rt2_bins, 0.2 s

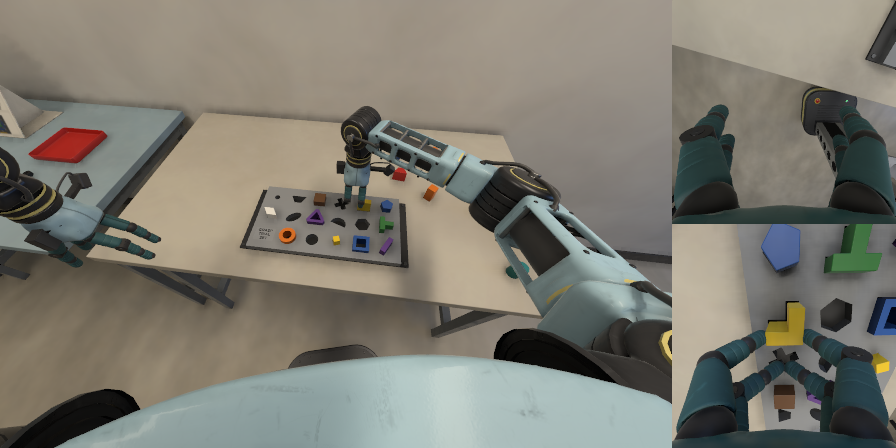R 541 -117 58, -1 -1 -100, -97 26 1, 32, tips 18 -24 130, 19 25 131, -19 8 126, -19 -8 126. L 377 399 164, 0 0 -100, 0 -100 0, 112, tips 19 66 131, 19 -66 131, -19 -66 131, -19 66 131. Base. Camera 124 -8 562, 55 -7 -83, -13 -99 0

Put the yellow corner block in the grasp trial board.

0 128 128 124 128 128 128 215 128 128 128 128 128 128 128 128 128 128 128 128 128 128 128 128 128 128 0 128 128 128 128 128 128 128 128 128 128 128 128 128 128 128
